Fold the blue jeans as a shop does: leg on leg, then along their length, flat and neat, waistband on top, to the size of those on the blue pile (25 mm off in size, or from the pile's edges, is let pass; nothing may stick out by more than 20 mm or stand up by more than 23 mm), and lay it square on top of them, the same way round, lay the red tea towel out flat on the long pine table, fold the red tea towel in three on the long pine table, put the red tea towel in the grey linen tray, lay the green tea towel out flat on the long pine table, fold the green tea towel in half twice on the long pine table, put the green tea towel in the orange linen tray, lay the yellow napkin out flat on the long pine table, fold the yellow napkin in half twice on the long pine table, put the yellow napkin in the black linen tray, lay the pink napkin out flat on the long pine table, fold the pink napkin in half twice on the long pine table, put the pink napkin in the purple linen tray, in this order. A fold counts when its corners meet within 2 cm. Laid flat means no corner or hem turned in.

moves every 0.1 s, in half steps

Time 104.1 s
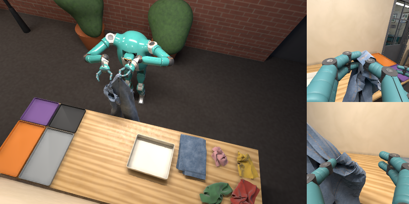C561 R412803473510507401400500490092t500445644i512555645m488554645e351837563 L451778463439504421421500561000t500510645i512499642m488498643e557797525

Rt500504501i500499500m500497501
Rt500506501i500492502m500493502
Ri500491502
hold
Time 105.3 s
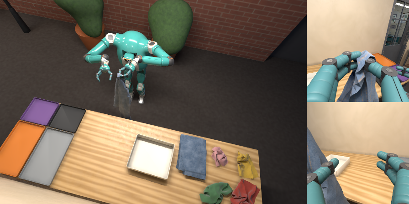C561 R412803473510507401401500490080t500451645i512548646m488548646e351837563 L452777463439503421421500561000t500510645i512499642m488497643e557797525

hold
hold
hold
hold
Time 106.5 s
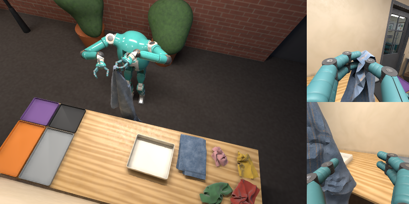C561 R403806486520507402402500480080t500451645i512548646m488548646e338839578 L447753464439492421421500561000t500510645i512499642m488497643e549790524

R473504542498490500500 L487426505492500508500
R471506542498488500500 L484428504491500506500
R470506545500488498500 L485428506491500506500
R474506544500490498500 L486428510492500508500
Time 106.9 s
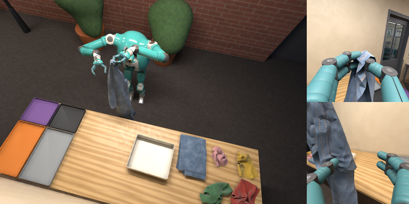C561 R397808495528506404404500472080t500451645i512548646m488548646e331838593 L444738465440484422421499561000t500510645i512499642m488497643e543785524

R480504536498492500500 L490442509493500506500
R488502526498494500500 L495460505495500503500
L498478500497500503500
R499500502
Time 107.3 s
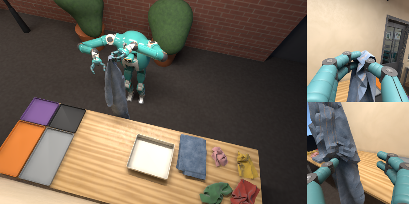C561 R395808499531505405405500469080t500451645i512548646m488548646e327836602 L442730466440481422421500561000t500510645i512499642m488497643e539782525

R500500500
hold
hold
hold
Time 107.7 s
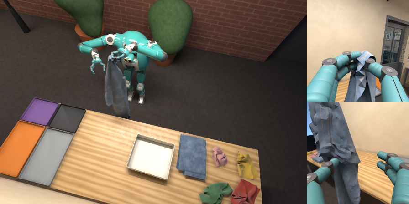C561 R395808499531505405405500469080t500451645i512548646m488548646e327836602 L442730466440481422421500561000t500510645i512499642m488497643e539782525

L500498502
hold
hold
hold
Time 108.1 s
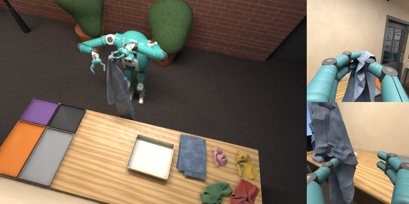C561 R395808499531505405405500469080t500451645i512548646m488548646e327836602 L442730466440481422421500561000t500510645i512499642m488497643e539782525

hold
hold
hold
hold
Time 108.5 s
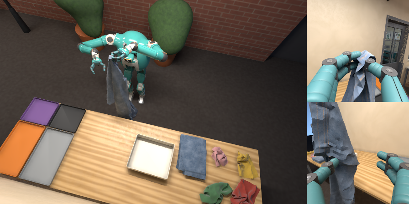C561 R395808499531505405405500469080t500451645i512548646m488548646e327836602 L442730466440481422421500561000t500510645i512499642m488497643e539782525

hold
hold
hold
hold
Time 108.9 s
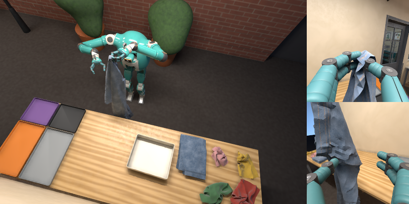C561 R395808499531505405405500469080t500451645i512548646m488548646e327836602 L442730466440481422421500561000t500510645i512499642m488497643e539782525

hold
hold
hold
hold
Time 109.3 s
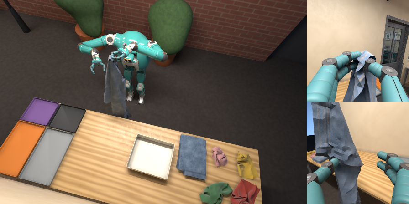C561 R395808499531505405405500469080t500451645i512548646m488548646e327836602 L442730466440481422421500561000t500510645i512499642m488497643e539782524

hold
hold
hold
hold
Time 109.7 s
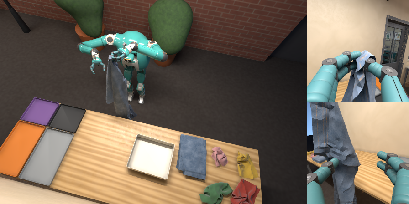C561 R395808499531505405405500469080t500451645i512548646m488548646e327836602 L442731466440481422421500561000t500510645i512499642m488497643e539782524

hold
hold
hold
hold
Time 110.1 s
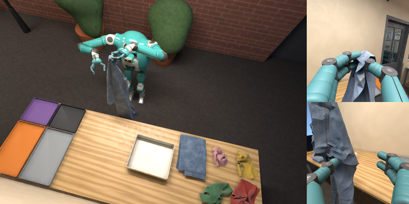C561 R395808499531505405405500469080t500451645i512548646m488548646e327836602 L442730466440481422421500561000t500510645i512499642m488497643e539782525

hold
hold
hold
hold
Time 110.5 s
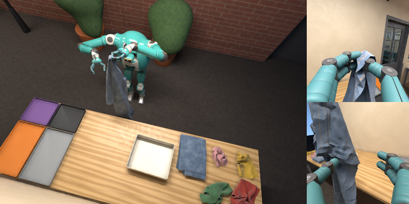C561 R395808499531505405405500469080t500451645i512548646m488548646e327836602 L442730466440481422421500561000t500510645i512499642m488497643e539782525

hold
hold
hold
hold
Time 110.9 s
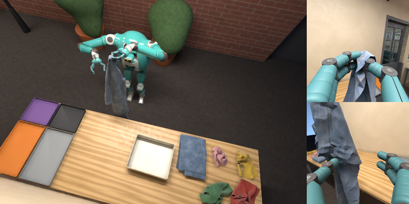C561 R395808499531505405405500469080t500451645i512548646m488548646e327836602 L442730466440481422421500561000t500510645i512499642m488497643e539782525

hold
hold
hold
hold
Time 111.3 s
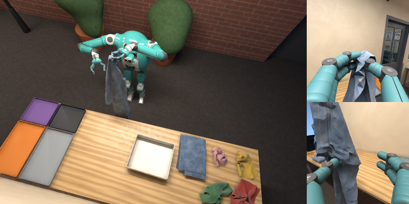C561 R395808499531505405405500469080t500451645i512548646m488548646e327836602 L442730466440481422421500561000t500510645i512499642m488497643e539782524

hold
hold
R507500504t500503500i500496500m500496500
R516502508500502500500i500497500
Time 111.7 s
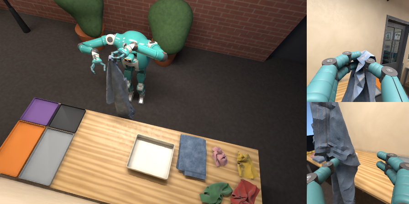C561 R396809500531505405405500469077t500452645i512546646m488546646e327836602 L442730466440481422421500561000t500510645i512499642m488497643e539782524

R529502516502504500500t500512500i500490500m500490500
R540502519502504501500t500500501i500498500m500498500
R550504519502504501500t500508500i500493500m500493500
R558504517502504501500t500496500i500503500m500503500
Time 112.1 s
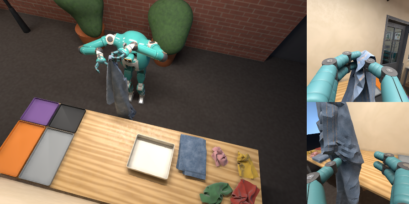C561 R405809503528507404404500472065t500458646i512540646m488540646e330839595 L442730466440481422421500561000t500510645i512499642m488497643e539782525

R563502511502506501500
R563502505502506501500t500496500
R563502497502506501500
R564504490502508500500
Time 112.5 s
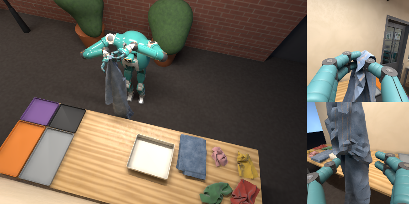C561 R419810504523508403403499476072t500455646i512544646m488544646e339840578 L442730466440481422421500561000t500510645i512499642m488497643e539782524

R566506486502508500500
R567506481502508501500
R568502483502508501500e561464431
R564502484502508500500e538408447
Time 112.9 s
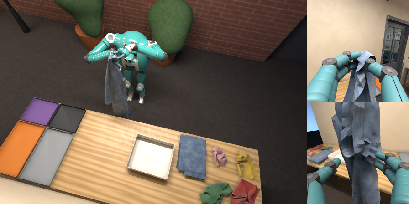C561 R433811500518510402402500482072t500455646i512544646m488544646e353838561 L442730466440481422421500561000t500510645i512499642m488497643e539782525

R547500482500508500500e520392466
R531502476e516414482
R521504460502502500500e512436491
R511504446e508442498
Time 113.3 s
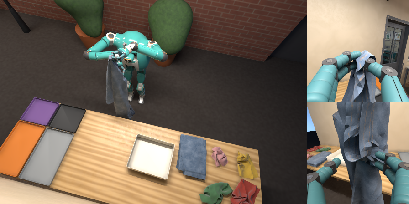C561 R440812492514510401401500486072t500455646i512544646m488544646e358819556 L442730466440481422421500561000t500510645i512499642m488497643e539782525

R504504443e502446501
R501504446e501450504
R498504457e501462504
R497500472e501472506
